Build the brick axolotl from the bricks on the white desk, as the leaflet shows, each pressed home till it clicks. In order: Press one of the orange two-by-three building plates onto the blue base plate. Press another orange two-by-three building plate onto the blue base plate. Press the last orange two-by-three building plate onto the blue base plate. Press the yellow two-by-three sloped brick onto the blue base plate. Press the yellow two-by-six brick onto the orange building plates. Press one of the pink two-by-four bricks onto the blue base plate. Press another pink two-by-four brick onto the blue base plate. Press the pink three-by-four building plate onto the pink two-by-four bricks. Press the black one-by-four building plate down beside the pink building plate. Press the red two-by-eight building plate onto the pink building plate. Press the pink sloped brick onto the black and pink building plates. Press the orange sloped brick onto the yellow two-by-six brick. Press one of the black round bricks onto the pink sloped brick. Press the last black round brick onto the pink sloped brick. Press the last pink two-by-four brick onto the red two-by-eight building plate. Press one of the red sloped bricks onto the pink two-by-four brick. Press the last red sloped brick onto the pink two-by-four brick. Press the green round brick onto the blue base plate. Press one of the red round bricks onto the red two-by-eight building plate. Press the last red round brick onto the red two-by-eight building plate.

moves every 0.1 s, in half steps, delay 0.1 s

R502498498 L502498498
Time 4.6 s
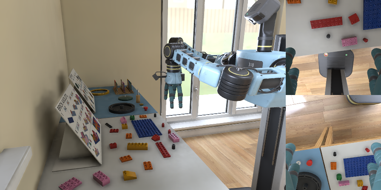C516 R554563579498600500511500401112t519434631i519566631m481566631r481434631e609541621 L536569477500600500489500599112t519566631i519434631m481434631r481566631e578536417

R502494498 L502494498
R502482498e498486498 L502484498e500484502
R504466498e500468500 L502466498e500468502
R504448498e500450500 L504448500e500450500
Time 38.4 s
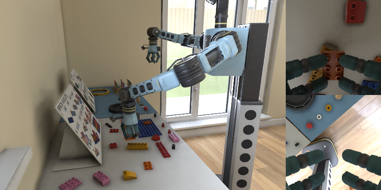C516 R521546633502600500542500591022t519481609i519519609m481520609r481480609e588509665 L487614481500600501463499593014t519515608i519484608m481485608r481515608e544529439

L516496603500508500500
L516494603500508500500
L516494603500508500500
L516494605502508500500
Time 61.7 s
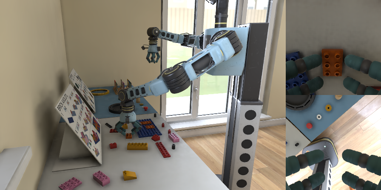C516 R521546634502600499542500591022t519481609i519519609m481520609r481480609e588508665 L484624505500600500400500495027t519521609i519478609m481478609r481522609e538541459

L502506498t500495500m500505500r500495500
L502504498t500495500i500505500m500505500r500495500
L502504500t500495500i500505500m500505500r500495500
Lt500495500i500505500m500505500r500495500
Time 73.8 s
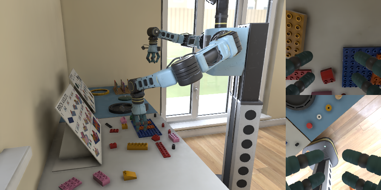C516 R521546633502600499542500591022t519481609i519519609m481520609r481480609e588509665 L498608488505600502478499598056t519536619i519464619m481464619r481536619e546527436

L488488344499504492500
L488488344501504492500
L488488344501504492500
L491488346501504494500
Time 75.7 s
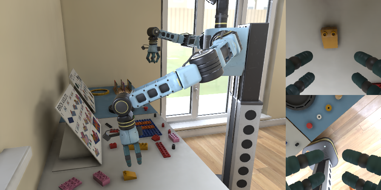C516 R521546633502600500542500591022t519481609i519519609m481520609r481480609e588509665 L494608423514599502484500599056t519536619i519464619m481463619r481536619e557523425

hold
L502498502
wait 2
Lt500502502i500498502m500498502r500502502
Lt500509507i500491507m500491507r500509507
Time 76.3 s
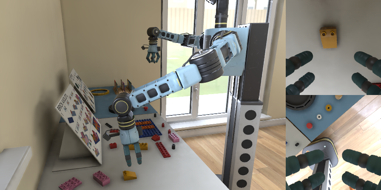C516 R521546633502600500542500591022t519481609i519519609m481520609r481480609e588509665 L494608424514599502484500599057t519537619i519463619m481463619r481537619e557523425

Lt500519511i500481511m500481511r500519511
Lt500522510i500477510m500477510r500523510
Lt500517506i500480506m500480506r500520506
Li500487502m500487502r500513502
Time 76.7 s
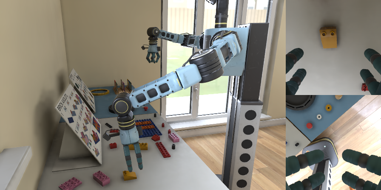C516 R521546633502600500542500591022t519481609i519519609m481520609r481480609e588509665 L494608424514599502484500599103t519560631i519441631m481440631r481560631e557523425

Lt500506500
hold
hold
L502504500500498500500t500489500i500512500m500513500r500487500
L500508498t500488500m500513500r500487500
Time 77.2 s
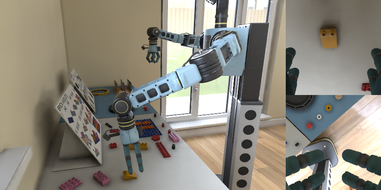C516 R521546633502600499542500591022t519481609i519519609m481520609r481480609e588509665 L494608424514599502484500599112t518566631i519434631m481434631r481566631e557523425

L499516494500494502500t500489500i500512500m500512500r500488500
L501524492500492502500t500490500i500511500m500511500r500489500
L501534488500490502500t500489500i500511500m500511500r500489500
L499542488500490500500t500490500i500511500m500511500r500489500
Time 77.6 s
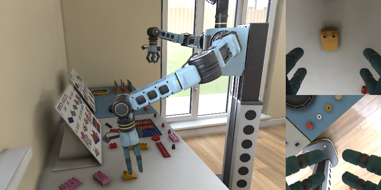C516 R521546633502600499542500591022t519481609i519519609m481520609r481480609e588509665 L494611423513599503480500598084t519550632i519450631m481450631r481550631e556525427

L499542492t500490500i500511500m500511500r500489500
L502538496500496500500t500490500i500511500m500511500r500489500
L502528498t500498500i500504500m500504500r500496500
L502518500t500489498i500517497m500517497r500483497
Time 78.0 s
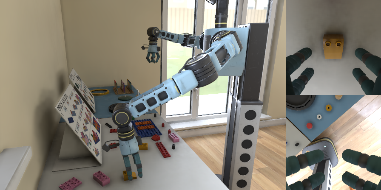C516 R520546633502600500542500591022t519481609i519519609m481520609r481480609e588509665 L493618421514599504476499597059t519537632i519462631m481462631r481537631e553528430

L502510500t500497499i500504499m500504499r500496499
Lt500486497i500519496m500519496r500481496
Lt500501501i500497501m500497501r500504501
Lt500496501i500503501m500503501r500497501
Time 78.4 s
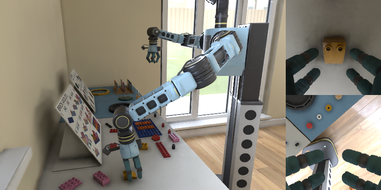C516 R521546633502600500542500591022t519481609i519519609m481520609r481480609e588509665 L493620421514599504476499597038t519528630i519475629m481475629r481525629e553529431

Lt500490501i500507502m500502502r500497502
Lm500510501r500490501
Lt500497499i500505499m500506499r500494499
Lt500491496i500517493m500518494r500483494
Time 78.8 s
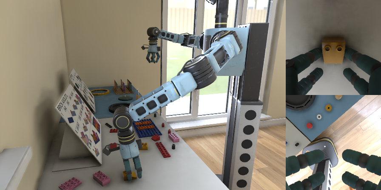C516 R521546633502600499542500591022t519481609i519519609m481520609r481480609e588509665 L493620421514599504476500597028t519522631i519477632m481479631r481521631e553529431

Lt500482492i500530485m500528486r500472486
Lt500476489i500535481m500532482r500468482
Lt500477490m500521488r500479488
L502498500t500475490i500536481m500519489r500481489
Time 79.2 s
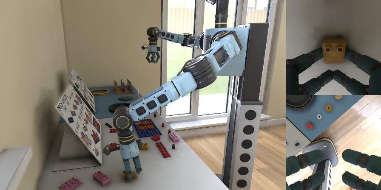C516 R521546633502600499542500591022t519481609i519519609m481520609r481480609e588509665 L493620421514599504476500597025t519521630i519480630m481495625r481505625e553529431

L502494500
L502488500t500476490
L502478500
L502468500
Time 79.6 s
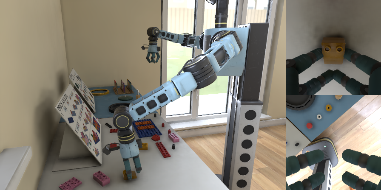C516 R521546633502600499542500591022t519481609i519519609m481520609r481480609e588509665 L493619421514599504476500597025t519520630i519479630m481495626r481505626e553528430

L502460500
L502458502
L502468500t500477491i500536481m500518489r500482489
hold
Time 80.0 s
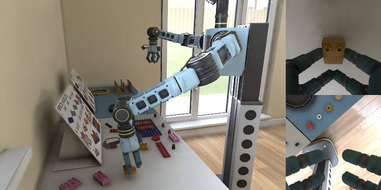C516 R521546633502600500542500591022t519481609i519519609m481520609r481480609e588509665 L493613421513599504476500597025t519520630i519479630m481495626r481505626e555525427

L502492500
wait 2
Lt500478491i500535482m500517490r500483490
L503494512500498500500
L504486532500494500500
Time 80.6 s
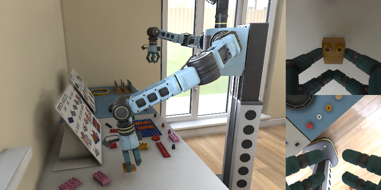C516 R521546633502600500542500591022t519481609i519519609m481520609r481480609e588509665 L493612421514599504476500597025t519521630i519479630m481495626r481505626e555525427

L505482562500488500500
L508484592500480500500
L512488619500472500500
L512490640502462500500
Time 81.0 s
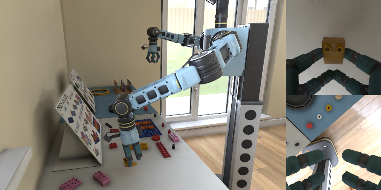C516 R521546633502600500542500591022t519481609i519519609m481520609r481480609e588509665 L494610432513599504469500595025t519521630i519479630m481495626r481505626e557523426

L511490654502454500500
L510492660502446500500e476502519
L512492662500442500500
L512494662502438500500
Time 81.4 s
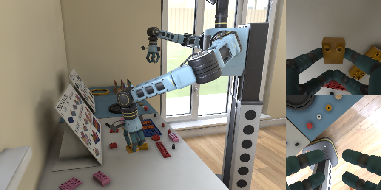C516 R521546633502600500542500591022t519481609i519519609m481520609r481480609e588509665 L495608457511599508445500584025t519521630i519479630m481495626r481505626e554524428

L514494659502436500500
L514494659502434500500
L514494659502432500500
L512494660502432500500
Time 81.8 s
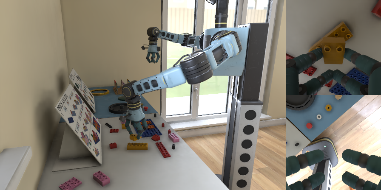C516 R521546633502600500542500591022t519481609i519519609m481520609r481480609e588509665 L497608483508599511419500558025t519521630i519479630m481495626r481505626e547527434

L510494662502432500500
L511494664500434500500
L509496664500436500500e449522596
L508498662500438502500
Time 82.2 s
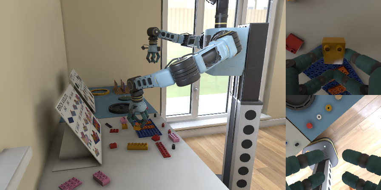C516 R521546633502600500542500591022t519481609i519519609m481520609r481480609e588509665 L498607511503599513403500524025t519521630i519479630m481495626r481505626e539531448

L508500660502442502500
L510500660502446502500
L511502652502454502500
L512504638500462502500
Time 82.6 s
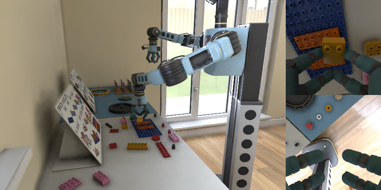C516 R521546634502600500542500591022t519481609i519519609m481520609r481480609e588509665 L498607538499599513400500491025t519521630i519479630m481495626r481505626e532535467

L509510612500472502500
L509518579502482502500
L505530548
L502540520
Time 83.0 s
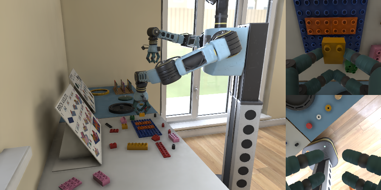C516 R521547634502600499542500591022t519481609i519519609m481520609r481480609e588509665 L500609556496599513403500476025t519521630i519479630m481495626r481505626e532538482

L501540506
L502532500
L504520498
L504510496500500500500
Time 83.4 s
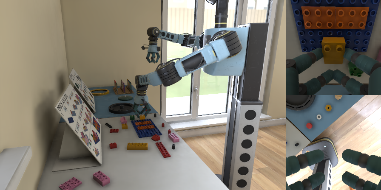C516 R521546634502600499542500591022t519481609i519519609m481520609r481480609e588509665 L500616558496599513403500475025t519521630i519479630m481495626r481505626e533540485

hold
hold
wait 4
L502498496
hold
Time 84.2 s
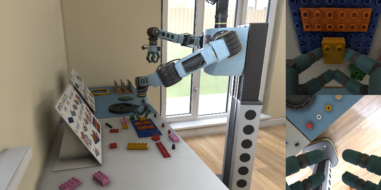C516 R521547634502600499542500591022t519481609i519519609m481520609r481480609e588509665 L500617558496599513403500475025t519521630i519479630m481495626r481505626e534540485

hold
hold
L499500494500500498500
L497504490500500496500t500479492
L497508490
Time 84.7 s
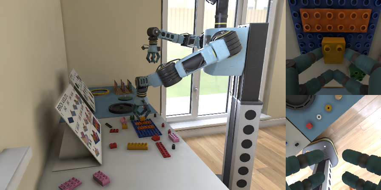C516 R521547634502600499542500591022t519481609i519519609m481520609r481480609e588509665 L500617557497599513403500475025t519521630i519479630m481495626r481505626e534540484

L499510492
L501508494
L503504492
L503502492
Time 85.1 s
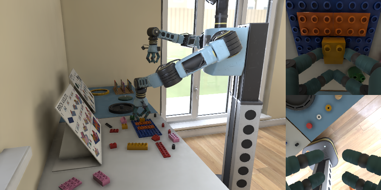C516 R521546634502600499542500591022t519481609i519519609m481520609r481480609e588509665 L499618556498599513403501475025t519521630i519480630m481495626r481505626e534541484

L503502492
L505502493
hold
L504506498
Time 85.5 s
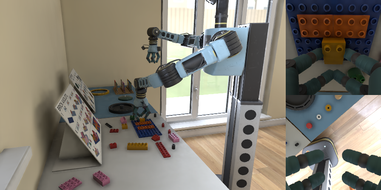C516 R521547634502600499542500591022t519481609i519519609m481520609r481480609e588509665 L499618556498599513403501475025t518521630i519480630m481495626r481505626e534541483

L502508500
L502504500
L502500498
L502498498
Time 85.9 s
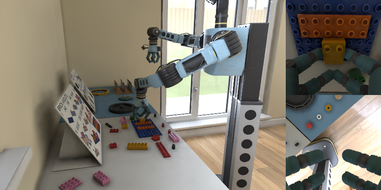C516 R521546634502600499542500591022t519481609i519519609m481520609r481480609e588509665 L500618556498599513403501475025t518521630i519480630m481495626r481505626e534541484

hold
hold
hold
Lt500489497i500519493m500509496r500491496
Lt500499500i500499500m500500501r500501500
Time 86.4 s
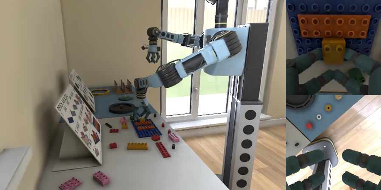C516 R521546634502600499542500591022t519481609i519519609m481520609r481480609e588509665 L500618555498599513403501475026t518521630i519479631m481494626r481506626e534541484

Lt500502500i500498500m500498500r500502500
Lt500504500i500496500m500496500r500504500
Lt500509500i500492500m500485502r500514502
Lt500510500i500491500m500482503r500517503
Lt500505501i500495501m500483504r500517504
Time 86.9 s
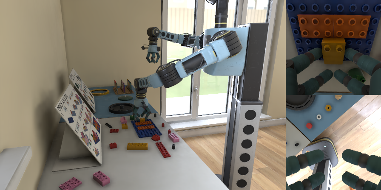C516 R521547634502600499542500591022t519481609i519519609m481520609r481480609e588509665 L500618555498599513403501475038t518528630i519473631m481486628r481514627e534541484

Lt500500501i500498501m500488503r500512503
L502488500i500501500
L502466500t500499500i500501500m500496501r500504501
L500458502500500502500t500495500i500506500m500505501r500496501
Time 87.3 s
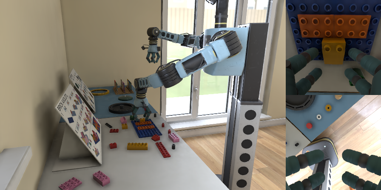C516 R521547634502600499542500591022t519481609i519519609m481520609r481480609e588509665 L500617556498599513403501475044t518530631i519470631m481472631r481528631e533540483

L499466508500500504500t500495500m500505500r500495500
L497484508t500495500i500505500m500506500
L499496506t500495500i500506500m500506500r500494500
L500506502t500495500i500506500m500506500r500495500
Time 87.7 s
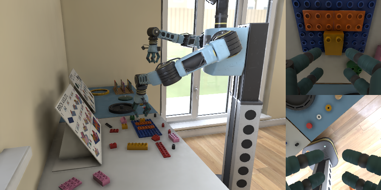C516 R521546634502600499542500591022t519481609i519519609m481520609r481480609e588509665 L499613557496599513403500475033t518525631i519475631m481477631r481524631e533539483

L502514500t500495500i500506500m500506500r500495500
L502518498t500495500i500506500m500506500r500495500
L502520496t500495500i500506500m500506500r500495500
L502520498t500495500i500506500m500506500r500495500
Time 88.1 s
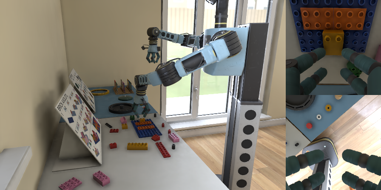C516 R521546634502600499542500591022t519481609i519519609m481520609r481480609e588509665 L499615557496599513403500475020t518519631i519482631m481484631r481518631e533540484

L502520498t500495500i500506500m500506500r500495500
L500522498t500494500i500506500r500495500
L500526496t500496500i500501500m500501500r500498500
L500526496t500491496i500515494m500514494r500487495
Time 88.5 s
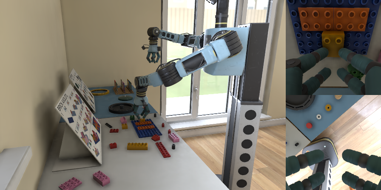C516 R521546634502600499542500591022t519481609i519519609m481520609r481480609e588508665 L499617558496599513403500475013t518515632i519485632m481490631r481513631e534540485

Lt500482491i500527486m500525485r500476486
L501514494t500479488i500533481m500528481r500472482
L501494494t500477488i500534480m500526482r500474483
L501482492t500475487i500535479m500526481r500474482
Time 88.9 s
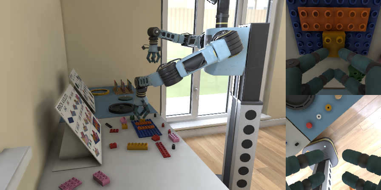C516 R521547634502600499542500591022t519481609i519519609m481520609r481480609e588509665 L499617558497599512403500475013t518515631i519486630m481496628r481506628e534540486

L501476494i500536478
L504472496
L504478498
L504480498t500478489i500532481m500523484r500477485
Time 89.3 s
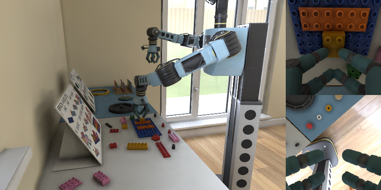C516 R520546634502600499542500591022t519481609i519519609m481520609r481480609e588509665 L499614557496599513403500475013t518515631i519485631m481496628r481506628e533539483

L502482498t501492495i500515492m500505495r500494495
L502484496t501509500i500493499m500482502r500516502
L502488496t500515501i500485501m500474503r500523503
Lt500516501i500481501r500522503
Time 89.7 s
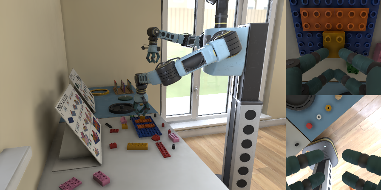C516 R520547634502600499542500591022t519481609i519519609m481520609r481480609e588509665 L499611557496599513403500475017t519518630i519485629m481490629r481512629e532538482

Lt500509500i500487501
Lt500503500i500495500
hold
L502496496t500505500i500494500m500493500r500507500
